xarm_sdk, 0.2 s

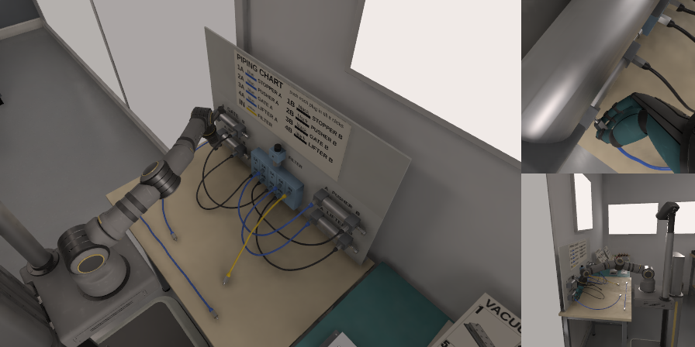R 638 258 82, 31 73 -61, 0 -64 -77, 8, tips 12 30 104, 18 51 106, 3 51 105. Base. Camera 108 -642 1058, 43 50 -75, 76 -65 1
arm.set_servo_cartesian([637.9, 258.1, 81.8, -128.7, -11.4, -13.8])
arm.set_gripper_position(88)
arm.move_thumb(12.1, 29.8, 104.5)
arm.move_index(18.2, 50.6, 105.6)
arm.move_middle(3.4, 50.8, 105.2)
base.move(0.0, 0.0, 0.0)

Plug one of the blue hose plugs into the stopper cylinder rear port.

arm.set_servo_cartesian([638.4, 254.8, 84.1, -128.6, -11.5, -13.9])
arm.set_gripper_position(0)
arm.move_thumb(14.3, 44.8, 99.4)
arm.move_index(17.6, 40.7, 101.9)
arm.move_middle(3.7, 45.1, 102.7)
base.move(0.3, 0.0, 0.0)
